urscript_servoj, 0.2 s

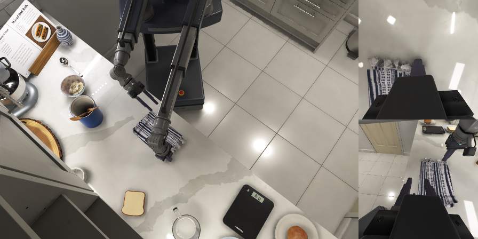R joints 15 32 32 53 -68 -71, 630 -139 114, 55 62 -55, 73 -68 -5, 34. L joints -20 228 230 -14 -86 76, 891 -78 15, 15 20 -97, 82 -57 1, 0. Torso joints 666. Camera 1161 -50 1343, -34 3 -94, 9 100 0
servoj([0.2563, 0.032, 0.032, 0.9295, -1.1874, -1.2430]) # right
rq_move(146) # right
servoj([-0.3512, 0.228, 0.230, -0.2402, -1.4989, 1.3270]) # left
rq_move(255) # left
set_torso([0.666])

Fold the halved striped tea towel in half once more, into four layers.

servoj([-0.3591, 0.228, 0.231, -0.2381, -1.5005, 1.3335]) # left
